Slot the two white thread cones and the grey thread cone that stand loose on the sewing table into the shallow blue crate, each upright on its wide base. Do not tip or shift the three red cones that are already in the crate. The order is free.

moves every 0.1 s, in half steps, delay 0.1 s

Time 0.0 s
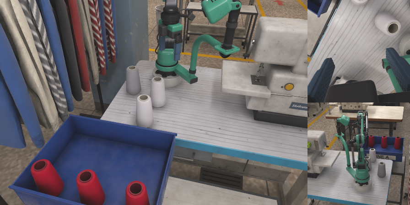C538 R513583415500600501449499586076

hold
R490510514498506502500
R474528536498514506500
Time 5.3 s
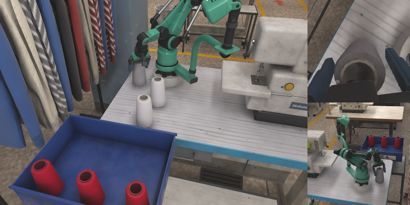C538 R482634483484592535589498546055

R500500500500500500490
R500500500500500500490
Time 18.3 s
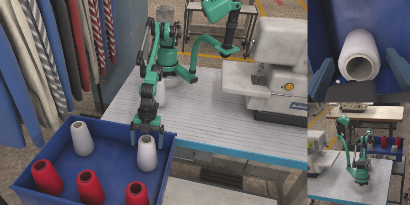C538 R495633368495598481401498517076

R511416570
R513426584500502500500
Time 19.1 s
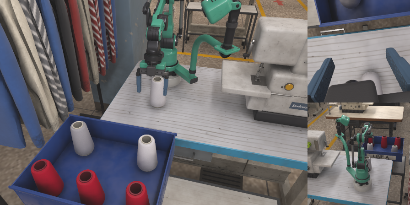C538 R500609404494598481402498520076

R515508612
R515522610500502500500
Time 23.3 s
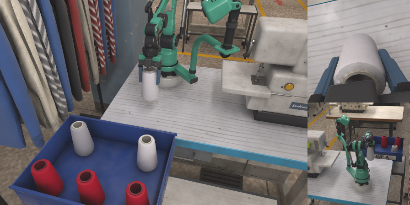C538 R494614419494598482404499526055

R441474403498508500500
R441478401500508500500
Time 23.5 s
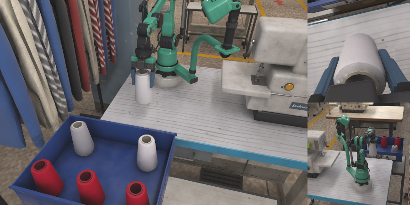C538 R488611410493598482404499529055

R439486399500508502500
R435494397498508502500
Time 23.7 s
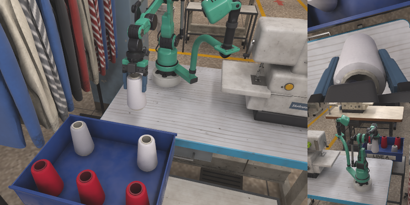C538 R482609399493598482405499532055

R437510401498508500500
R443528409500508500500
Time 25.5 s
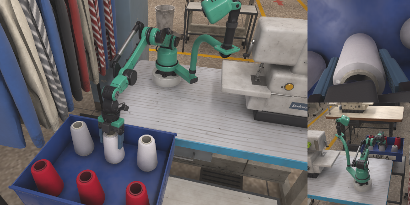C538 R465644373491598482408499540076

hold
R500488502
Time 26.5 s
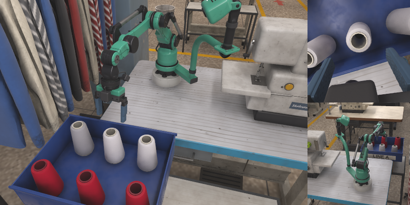C538 R467614379491598482408499540076

R502474506
R500494502
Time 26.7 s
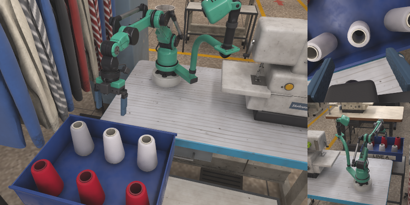C538 R468611379491598482408499540076

hold
hold
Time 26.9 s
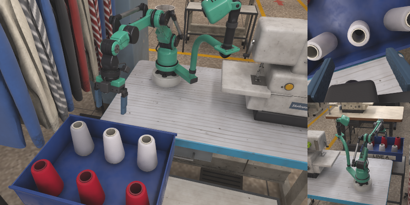C538 R468611379491598482408499540076

hold
hold
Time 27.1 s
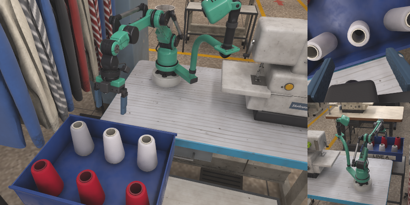C538 R468611379491598482408499540076

hold
hold
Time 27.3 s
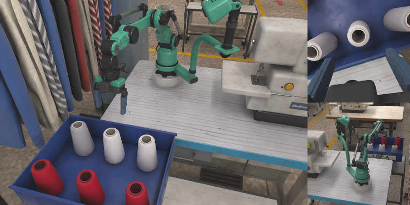C538 R468611379491598482408499540076

hold
hold
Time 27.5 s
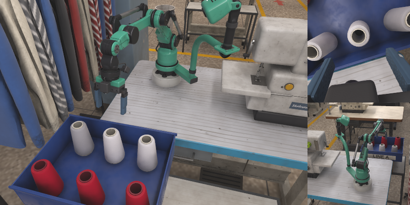C538 R468611379491598482408499540076

done
